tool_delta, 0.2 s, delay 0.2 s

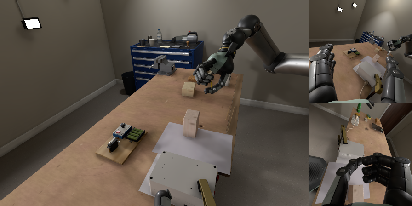R 159 248 483, -54 49 -68, -83 -45 33, 0, tips 0 0 145, 23 11 109, 0 11 108, -23 11 109. L -72 215 82, -20 7 98, 93 -29 22, 126, tips 0 76 145, 23 -74 147, 0 -74 147, -23 -74 147. Camera 1379, -3 51 86, 100 7 0

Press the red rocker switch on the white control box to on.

R498436567511476479500t500499500i500500500m500501500r500500500 L500500500
